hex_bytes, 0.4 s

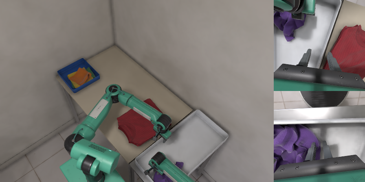R 129 1522 502, 0 100 0, -74 1 67, 21. L 155 1353 662, 0 100 0, -71 0 71, 50. Base. Camera 1543, 0 79 61, 100 0 0

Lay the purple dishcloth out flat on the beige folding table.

7DF80D7F9800800800CEB8008008008008008008B3800800800
